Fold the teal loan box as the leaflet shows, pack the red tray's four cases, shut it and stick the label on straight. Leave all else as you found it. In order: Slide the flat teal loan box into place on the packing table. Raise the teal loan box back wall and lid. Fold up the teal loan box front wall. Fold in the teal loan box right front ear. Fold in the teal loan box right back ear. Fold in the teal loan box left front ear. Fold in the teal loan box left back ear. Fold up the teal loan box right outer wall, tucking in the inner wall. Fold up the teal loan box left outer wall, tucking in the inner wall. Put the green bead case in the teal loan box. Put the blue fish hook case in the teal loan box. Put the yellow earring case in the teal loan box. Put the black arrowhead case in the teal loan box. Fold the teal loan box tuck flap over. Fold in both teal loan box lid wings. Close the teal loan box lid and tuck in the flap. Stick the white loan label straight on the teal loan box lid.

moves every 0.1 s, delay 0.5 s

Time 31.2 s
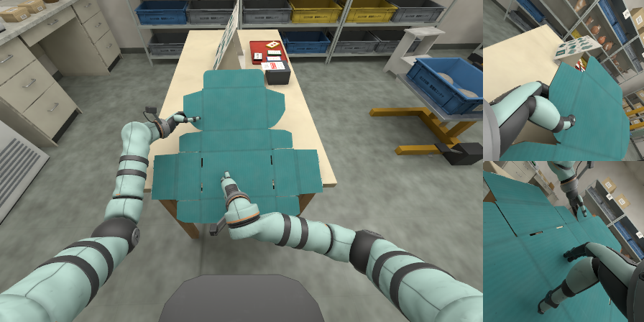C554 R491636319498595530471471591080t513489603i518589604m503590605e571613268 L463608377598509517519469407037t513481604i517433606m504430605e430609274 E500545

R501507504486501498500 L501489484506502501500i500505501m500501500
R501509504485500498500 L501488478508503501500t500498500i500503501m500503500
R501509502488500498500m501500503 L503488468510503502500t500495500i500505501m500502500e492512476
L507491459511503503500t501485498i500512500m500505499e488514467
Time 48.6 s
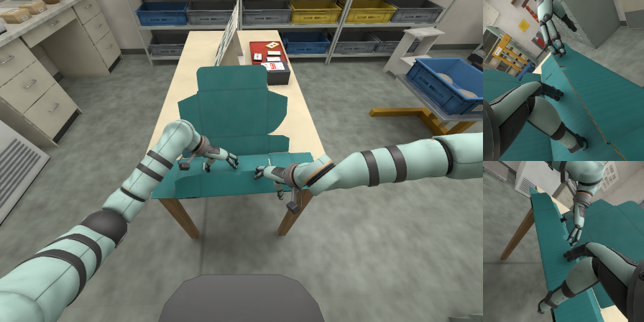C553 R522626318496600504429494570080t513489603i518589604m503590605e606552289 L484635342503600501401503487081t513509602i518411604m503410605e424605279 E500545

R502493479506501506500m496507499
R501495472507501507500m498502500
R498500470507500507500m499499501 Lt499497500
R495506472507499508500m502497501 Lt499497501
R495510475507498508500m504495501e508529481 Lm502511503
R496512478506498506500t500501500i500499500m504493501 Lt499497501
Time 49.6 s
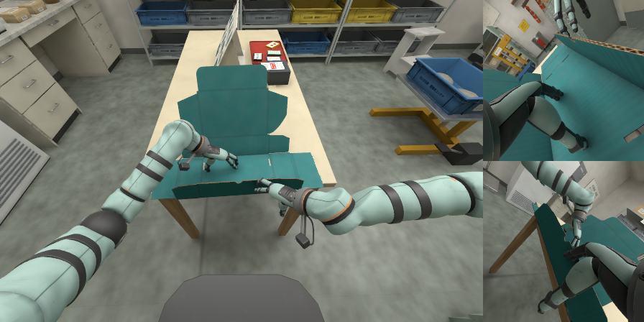C554 R521625302480596520432472568080t513489603i518589604m499596604e616567275 L484635341503600501401503487081t514509602i518411604m504411605e424605279 E500545

R527500499494500494500t500500501i500500501m500500501e508472494
R526501498495500494500t500502501i500498501m500498501
R531505493495500495500t499500500i500499500m500499500 Lt498498500m501510501
R537510485496500496500m500500499
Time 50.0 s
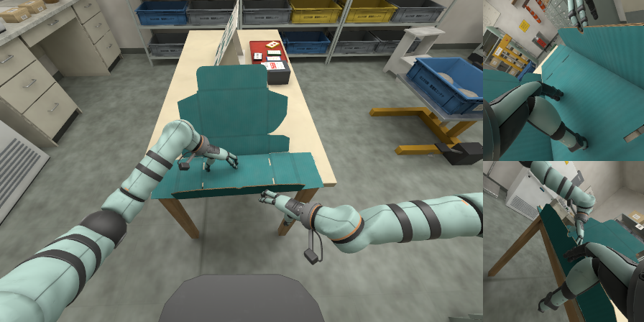C554 R529629301482597518430475567080t513491603i518588604m503588605e622561270 L484635341503600501401503487081t514508603i518411604m504411606e423605279 E500545

R528508486497500497500t500499500
R511503494i500503499m500501500
hold
hold
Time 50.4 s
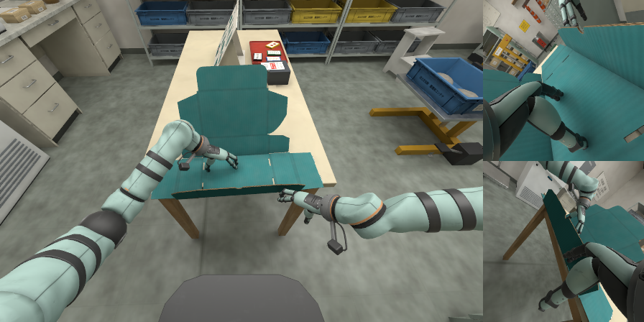C554 R543631300490599509428487568080t513492604i518586605m503587606e626551265 L484635341503600501401503486081t514508602i518411604m504411606e424605279 E500545

Lm502509502
hold
hold
R498499500
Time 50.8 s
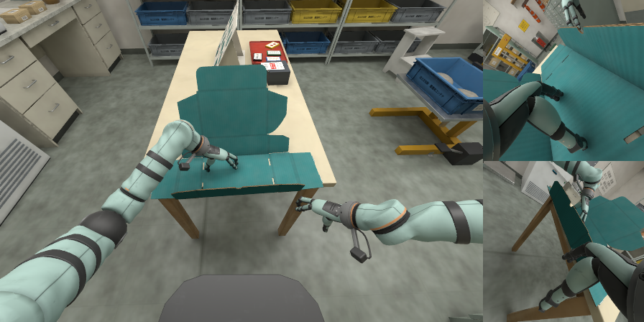C553 R552634295493600506428491568080t513491604i518584606m503588605e628548260 L484635342503600501401503487081t513508602i518411604m503411605e423605279 E500545

hold
R498499501
hold
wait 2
Lm502508503
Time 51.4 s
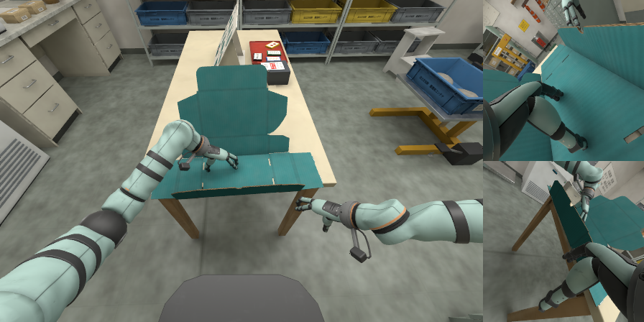C553 R552634295493600506428491568080t513491604i518585606m503588605e628548260 L484635341502600501401503487081t513508602i518411604m503411605e423605279 E500545

hold
hold
hold
hold
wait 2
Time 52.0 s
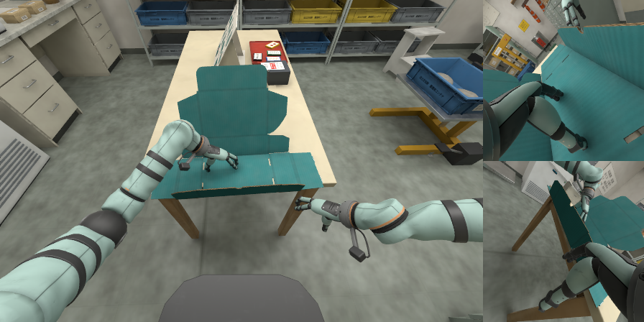C553 R552634296493600506428491569080t513491604i518585606m503588605e628548260 L484635342503600501401503487081t513508602i518411604m504411605e423605279 E500545

Lt499498500
hold
Lm501508501
hold
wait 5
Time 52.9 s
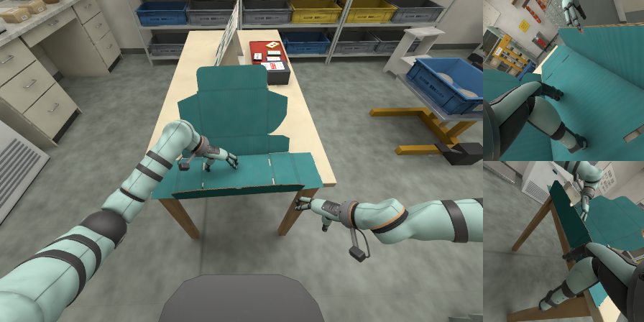C553 R552634296493600506428491569080t513491604i518585606m503588605e628548260 L484635341503600501401503487081t513508602i518411604m503410605e423605279 E500545

hold
Lm502508502
hold
hold
hold
hold
Lm501508503
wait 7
Lm502508502
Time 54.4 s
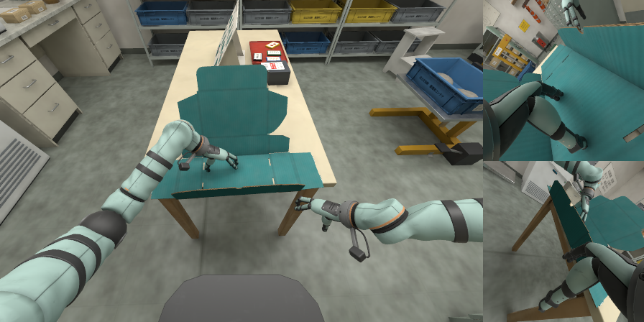C553 R552634296494600506428491569080t513491604i518585606m503588605e628548260 L484635342503600501401503487081t513508602i518411604m504410605e424605279 E500545

hold
hold
hold
Lm501507501
hold
hold
Lt500498501
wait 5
Lm501507502
hold
Lm501507503
hold
hold
hold
Lm502507502
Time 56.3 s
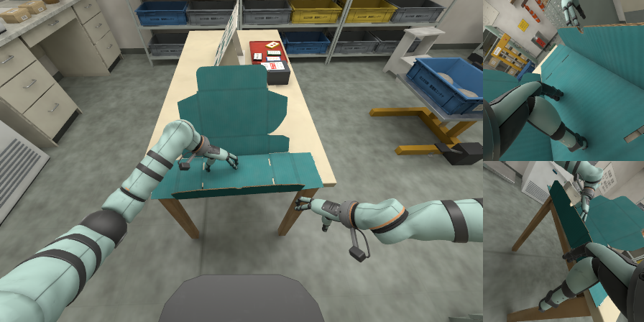C553 R552634296493600506428491569080t513491604i518585606m503588605e628548260 L484635341502600501401502487081t513508603i518411604m503411605e424605279 E500545

hold
hold
Lm501506502
hold
hold
Lm501506501
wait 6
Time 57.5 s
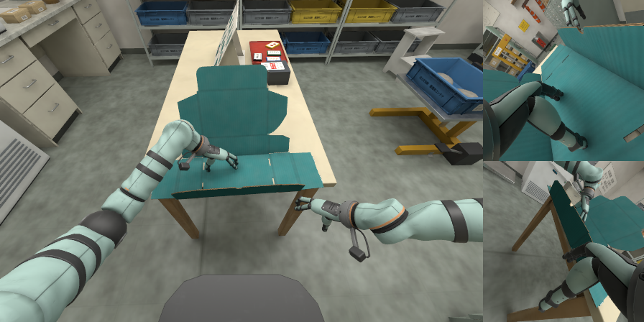C553 R552634296493600506428491569080t513491604i518585606m503588605e628548260 L484635342502600501401503487081t513508603i518411604m503410605e423605279 E500545

hold
hold
hold
hold
Lm501506502
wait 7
Lm501506503
hold
hold
hold
hold
Lm501506501
hold
hold
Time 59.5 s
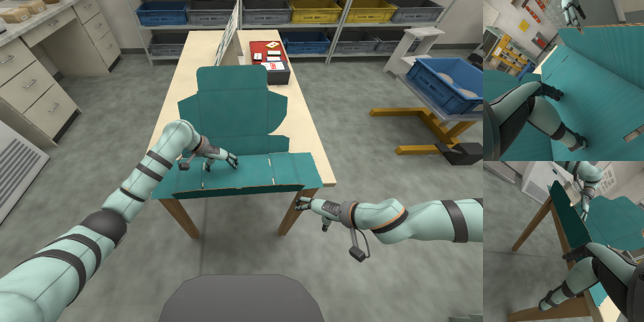C553 R552634296494600506428491569080t513491604i518585606m503588605e628548260 L484635342503600501401503487081t513507603i518411604m503410606e424605279 E500545

hold
hold
hold
Lm501505502
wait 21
Lt500499500
Lm502505501
hold
hold
hold
Lm501505502
hold
hold
hold
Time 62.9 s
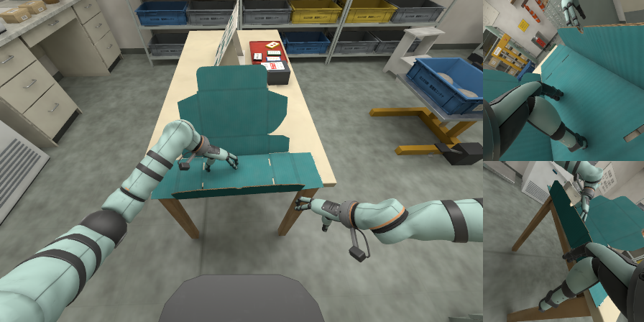C553 R552634296493600506428491569080t513491604i518585606m503588605e628548260 L484635342502600501401502487081t513508603i518411604m504410605e423604279 E500545

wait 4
Lm501505503
hold
hold
Lt499499500
hold
Lm501506501
hold
hold
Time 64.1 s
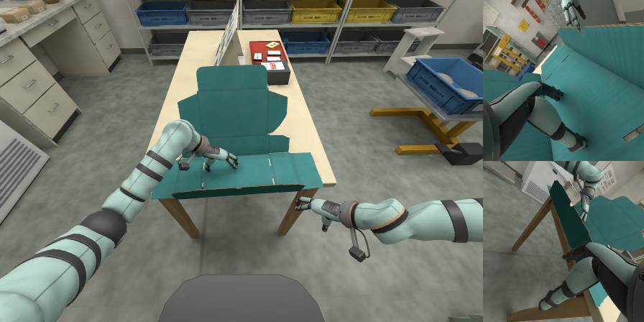C553 R552634296494600506428491569080t513491604i518585606m503588605e628548260 L484635342503600501401503487081t513507603i518411604m504410606e424605279 E500545

hold
Lm501505502
hold
hold
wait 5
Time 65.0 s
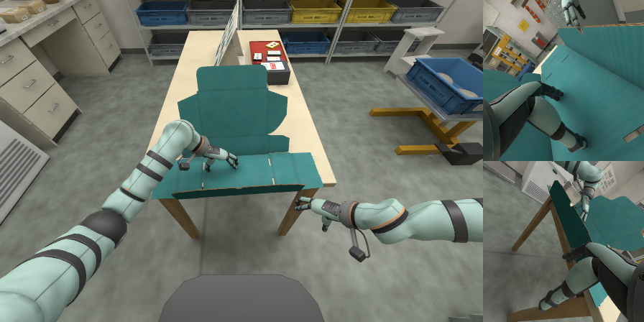C553 R552634296494600506428491569080t513491604i518585606m503588605e628548260 L484635341503600501401503487081t513508602i518411604m504410605e424605279 E500545

hold
hold
Lt500499500
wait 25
Lt501499500
hold
hold
Lm501506501
hold
hold
Lm501506502
hold
hold
hold
hold
hold
hold
Lm501506503
hold
hold
hold
hold
hold
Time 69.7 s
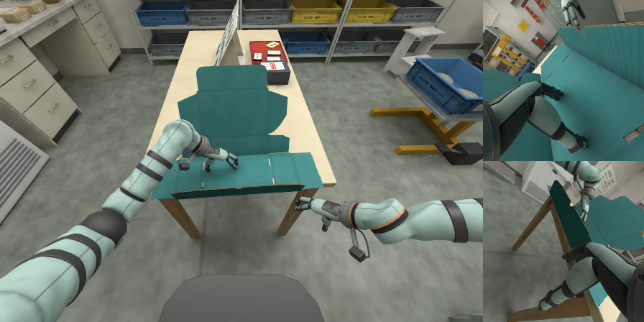C553 R552634296494600506428491569080t513491604i518585606m503588605e628548260 L484635341502600501401503487081t513508602i518411604m504410605e424605279 E500545

hold
hold
hold
hold
Lm501506501
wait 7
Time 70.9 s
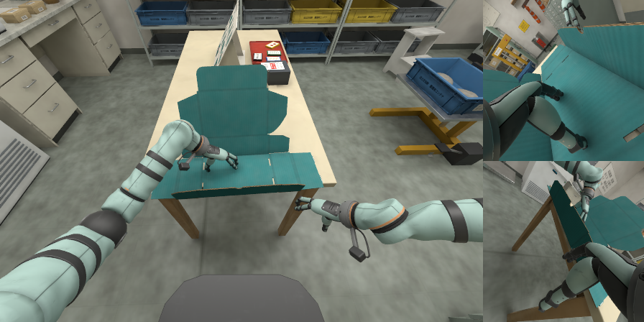C553 R552634296493600506428491569080t513491604i518585606m503588605e628548260 L484635341503600501401503487081t513508602i518411604m504410605e424605279 E500545

hold
hold
Lm501506502
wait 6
Lm500506503
Lt501498500
hold
hold
Lm501506502
hold
Lt502499501
hold
hold
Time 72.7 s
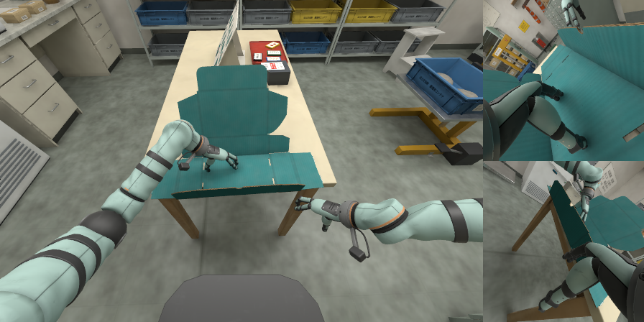C553 R552634296494600506428491569080t513491604i518585606m503588605e628548260 L484635342503600501401503487081t513508602i518411604m503410606e424605279 E500545

R500499502 Lm501506501
R503498516500498500500
R506496532500496500500
R502495542
R495495544
R487496539
R479497532e478497531
R473499523
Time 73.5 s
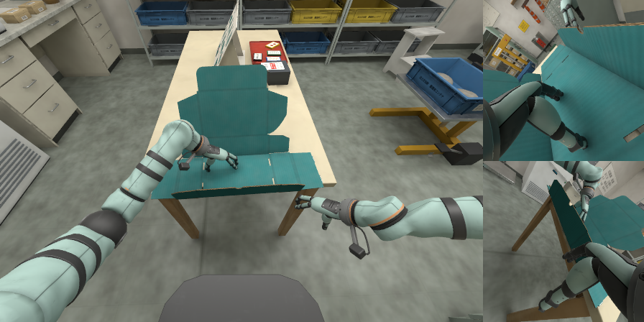C553 R553633301493600505426491567080t513491604i518585606m503588605e627546263 L484635342502600501401503487081t513508603i518411604m503411605e424605279 E500545

R470501516t500503501i500500499m500498500
R469501508t500508502i500499500
R467500501t500517503i500495501m500495500 Lm500505502
R468500494t501528502i500488502m500492501
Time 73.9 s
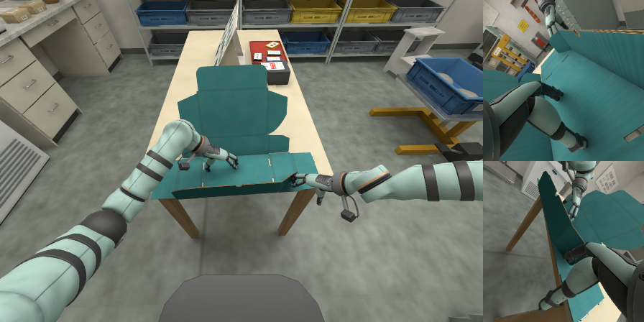C554 R550632318493600505425491566080t513491604i518585606m504587605e618543276 L484635341502600501401502487081t514508603i518411604m504411605e423605279 E500545

R471500489t501530499i500486501m500490500
R477501486t502530495i500483500m500489500
R484501485t502524492i500485498m500491499
R490501490t500479499i501508496m500497500
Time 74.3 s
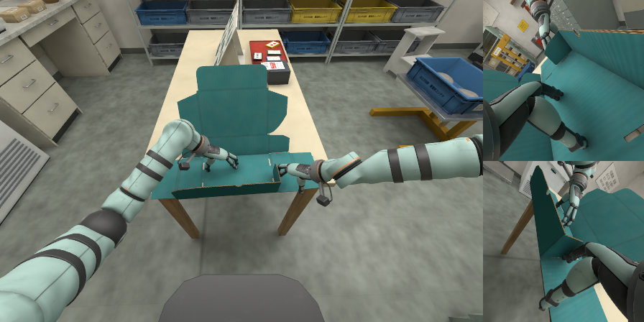C554 R537633324493600505425492566073t513496605i517580607m504585605e610547285 L484635341502600501401502487081t514508603i518411604m504410605e423604279 E500545

Rt499461500i502521496m500506500 Lt501499500
R497500499t500454498i502527495m500509500 Lm499499502
Rt502467494i501520496 Lm498498502
Rt502481494i501512497 Lm498498502
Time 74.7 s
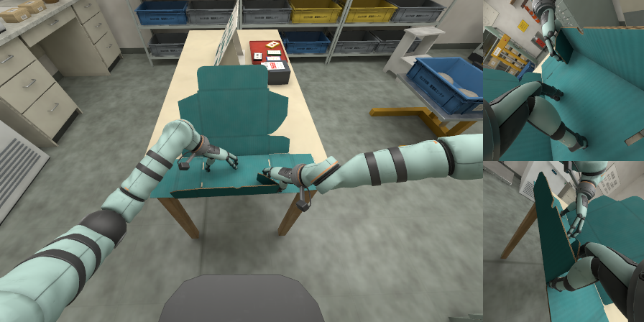C554 R526633320493600505425491566024t513530604i517562608m504573606e607553288 L483635341503600501401503487081t514507603i518411604m504414605e423605279 E500545

Rt501493497 Lm497497501
Ri500501500 Lm497496501
Rt499511505i500492503
Rt499521507i499485504m500497500 Lm497495501
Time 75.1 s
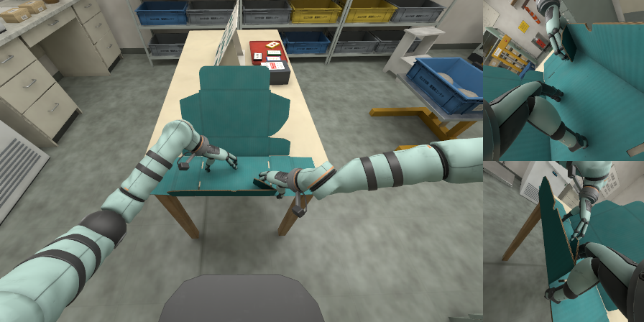C554 R524633318493600505425491566073t513493603i518581603m504577605e607553288 L484635341503600501401503487081t514507603i518411604m505414606e424605279 E500545

Rt500528506i499482504m500494500 Lm496494500
Rt501532502i499480501m500491499 Lm496493500
Rt501524499i500486500
Rt501511498i500496500m500499500 Lm496492500
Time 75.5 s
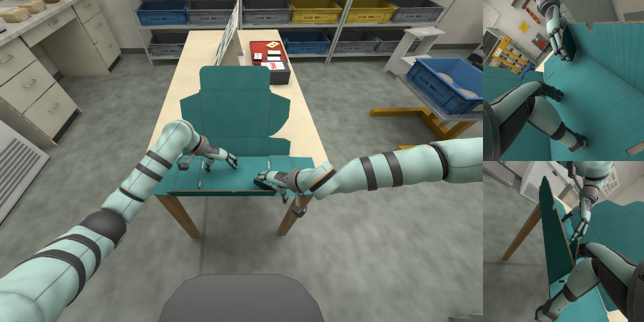C553 R524633318493600505425491566080t513483600i518587602m504579605e607553289 L484635341503600501401503488081t514507603i518411604m505414606e424605279 E500545

Rt501510497i501489499m500490500
Rt501505498i501489498m500488500 Lm496492499
Rt501502499i500492499m500491500 Lm496491499
Ri500497500m500495500
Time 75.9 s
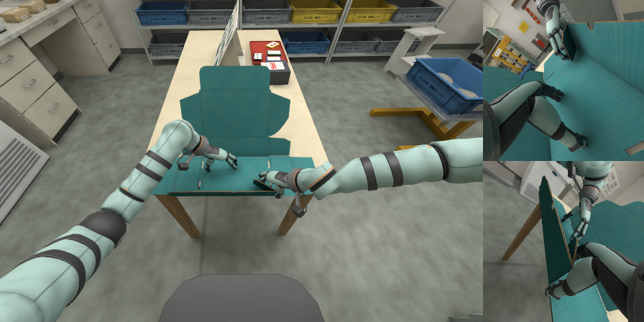C553 R524633318493600505425491566038t513517606i517565606m504571605e607553289 L484635341503600501401503488081t514506603i518411604m504413606e424605279 E500545

Rt501500500
hold
Lm499498500
hold
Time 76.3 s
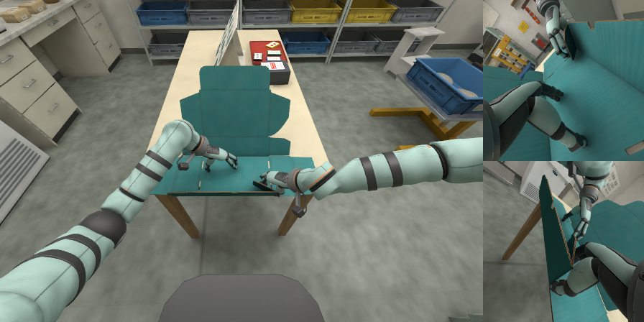C554 R524633318493600505425491566026t512519604i518556604m504561605e607553288 L484635341502600501401502488081t514507602i518411604m502409605e423604279 E500545

Rt501500500 Lm500499501
Lm500500501
hold
Lm500501501
Lm500502501
Lt499499500
Rt501500500 Lm501503501
Lt499499500
Lm501504501
Lm501505502
hold
Lm501506502
hold
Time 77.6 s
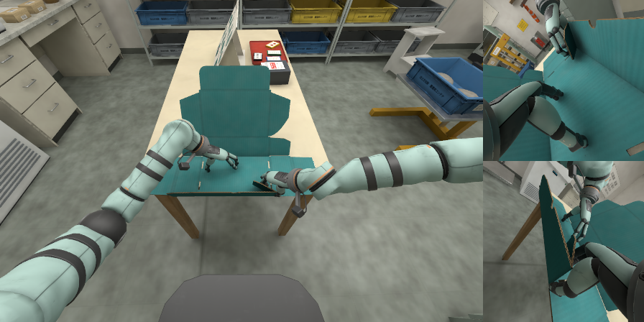C554 R524633318493600505425491566027t512517604i517556605m504558605e607553288 L484635341502600501401502487081t515507602i518411604m503407604e424604279 E500545

Lt498499500m501507502
Lm502507502
Lm502508502
hold
Lm502509502
hold
Lm502509503
R503499503i500501500 Lm502510503
R519498513t500494501i500508501m500507501 Lt497498500
R537496520t500499500i500505500m500503500e513478490
R547496512t500494500i500511500m500509500 Lm502511502
R548496503500501501500t501500500i500504500m500502500
R539493509497505506500t500495500i500507500m500506500 Lm502512502
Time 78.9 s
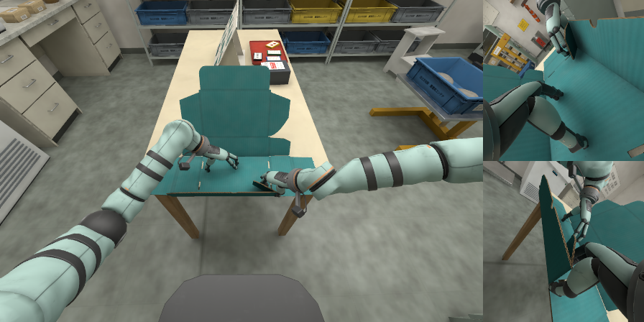C554 R525633318493600505425491566027t512517604i517556605m504558605e607553288 L484635341502600501401502487081t515508602i518411604m503408605e424605279 E500545

R528490520494509511500t500498500i500502500m500502500
R523488525494511513500t500493500i500507500m500507500 Lt497498500m502512502
R522488524494511513500t500498500i500502500m500502500 Lm502512502
R521489524494511513500t500493500i500506500m500506500 Lm502513502
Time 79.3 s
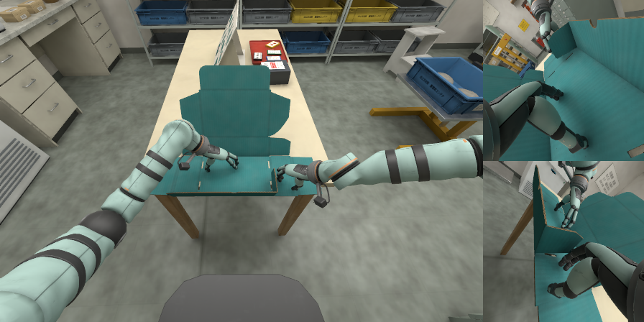C554 R544632323492600506426490566040t513513605i518566606m504566605e616544280 L484635341502600501401503486081t514508602i518411604m503408605e423605279 E500545

R518491525494511513500t500497500i500502500m500502500
R512494526493510513500t500492500i500507500m500507500
R506497527494510513500t500497500i500503500m500503500
R502499527494511513500t500493500i500507500m500508500 Lt497497501m503513503
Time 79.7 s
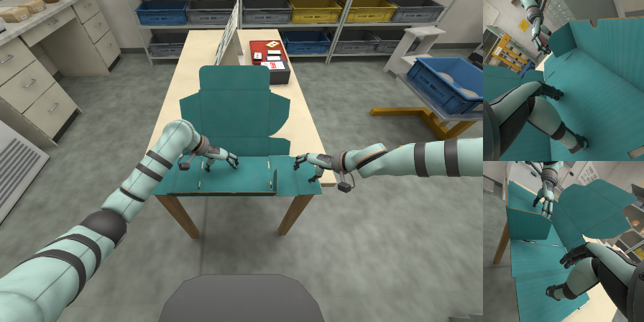C554 R555627333474597500439484578050t513508605i518571606m504571605e618539276 L484635341502600501401503486081t514508602i518411604m503409605e423605279 E500545

R501499527494512513500t500496500i500504500m500504500 Lm503514503
R500499528494511513500m500503500 Lt496497501
R500500527494511513500i500501500
R499500527494512513500t500508501i500496501m500497500 Lt496497500
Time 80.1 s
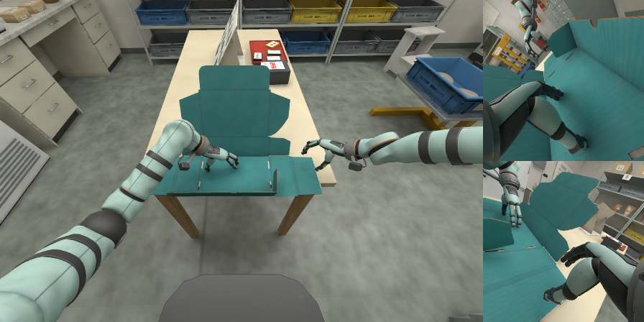C554 R561624344454589496456481588062t512502605i518577606m504576605e614539280 L484635341503600501401503486081t514509602i518411604m503409605e423605279 E500545

R498501527494512513500t500502500i500499500m500498500
R496503526494511513500t500506501i500497500m500498500 Lm502514502
R494504525494511513500t501517500i500489500m500494500
R491506525495512513500t500499499i500499499m500499500 Lm502515502
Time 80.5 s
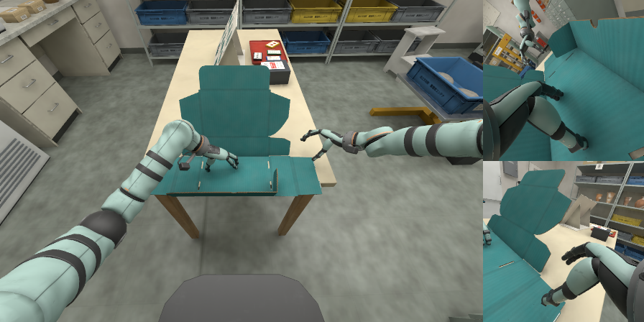C554 R561624357436577497475483595070t512498605i518581606m504581605e609545286 L484635341503600501401503486081t514508602i518411604m503410605e423605278 E500545

R488508524494512513500t500505500i500497500m500496500
R487509523494512513500t500492499i500504499m500501500
R488508521495511512500
R492505512497507507500 Lm502515501
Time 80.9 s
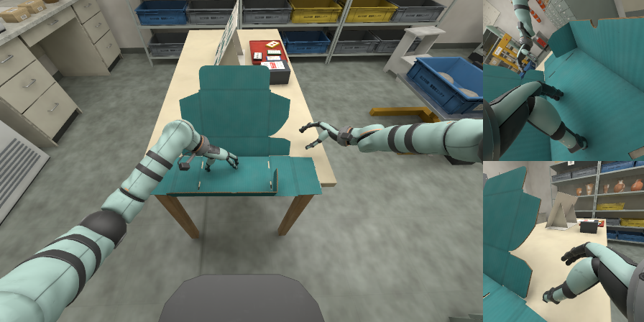C554 R560624369421562502494490599056t513507606i518575606m504577605e602553291 L484635341503600501401503486081t513508602i518411604m503409605e423605278 E500545

hold
hold
Lm502515502
hold
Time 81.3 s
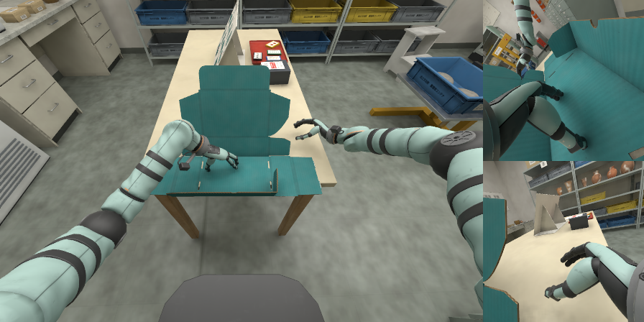C554 R555627379412545511512499599058t513505605i518575605m504576605e593564295 L484635341503600501401503486081t513508602i518411604m503410605e423605278 E500545

Lt498498500
hold
hold
hold
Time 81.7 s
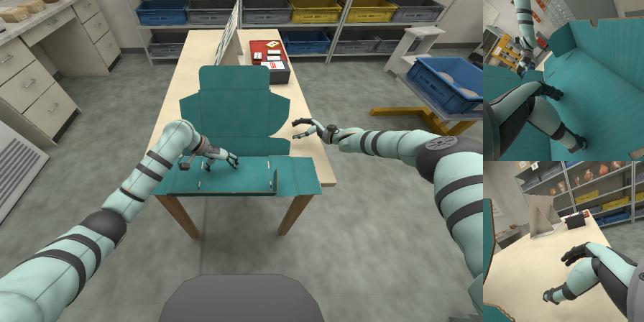C554 R555628380411544513514500599061t513503605i518576605m504576605e593565295 L484635341502600501401502486081t513508602i518411604m504410605e423605278 E500545

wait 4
Lm502514503
hold
hold
hold
Lt499498500
hold
hold
hold
Lm501514502
hold
hold
hold
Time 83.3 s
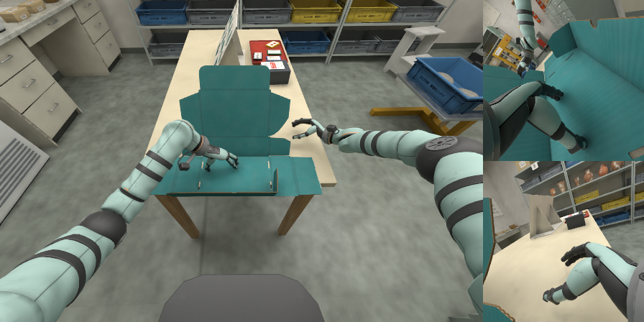C554 R555628380411544513514500599061t513503605i518576605m504576605e593565295 L484635341503600501401503487081t513508602i518411604m504411605e423605278 E500545

Lt499498501
hold
hold
hold
hold
hold
hold
Lt500498500
hold
hold
Lm501513502
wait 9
Lm501513501
hold
hold
hold
hold
Lm501513502
hold
hold
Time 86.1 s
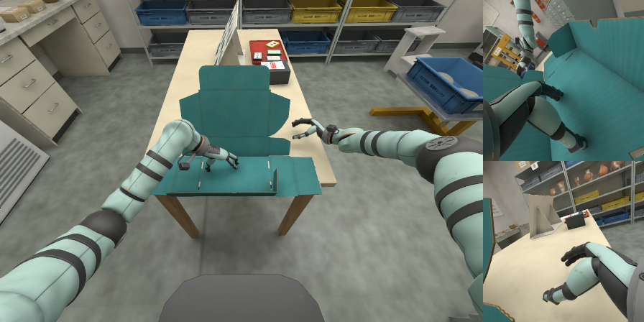C554 R555628380411544513514500599061t513503605i518576605m504576605e593565295 L484635341502600501401502487081t513508602i518411604m503410605e423604279 E500545

hold
Lt501498500m501513503
hold
hold
hold
hold
Lm501513502
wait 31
Lt501499500
hold
hold
hold
Lt502498501
Lm501512502
hold
hold
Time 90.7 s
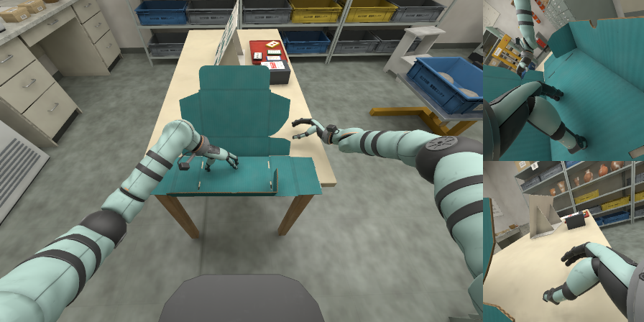C554 R555628380411544513514500599061t513503605i518576605m504576605e593565295 L484635341503600501401503487081t513508602i518411604m503411605e423605278 E500545

hold
Lt502499500
hold
hold
hold
hold
hold
hold
hold
hold
Lm501511502
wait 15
Lt503499500
hold
hold
hold
Lm501510502
hold
hold
hold
hold
hold
Lm500510502
hold
R495500495500502500500 L497508498
R484504482500506500500 L497510498
R475505474500507500500
R474503481
R479500487e505507494
R488493480500500500500e515501488 Lm501510502
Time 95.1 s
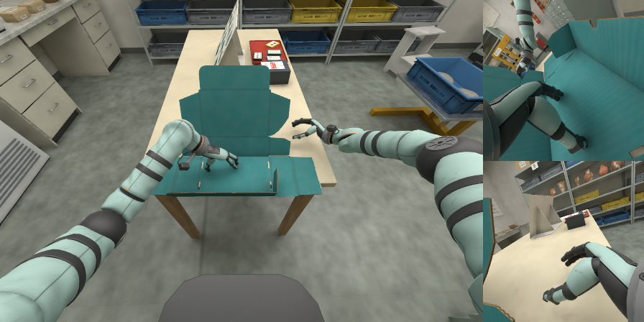C554 R554628380411544514516500599061t513503605i518576605m504576605e594565294 L484635341503600501401503487081t513508602i518411604m503410605e423605278 E500545

R495486474498502501500t500497500i500502500m500502500e524497482 Lt503498501
R491485474492504502500
R483489478486505503500t500494500i500504501m500504500
R476493483483504504500i500503500
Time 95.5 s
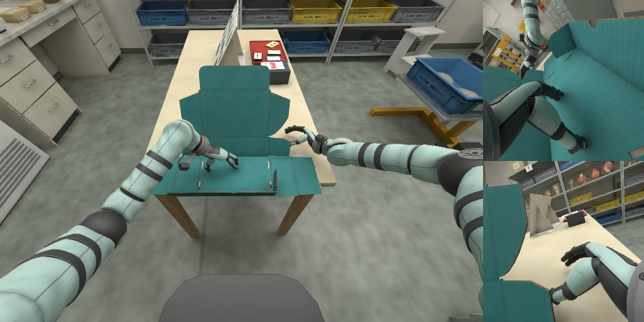C554 R544630372412544520522500598061t513502605i518576605m504576605e602568289 L484635341503600501401503487081t513508602i518411604m503411605e423605279 E500545

R472497490483503503500t501495499i500501500m500501500
R469500496486501501500 Lm501509503
R469501500491498500500t501502500i500497500m500496500 Lt503499500
R473500501496497500500t501505500i500495500m500495500
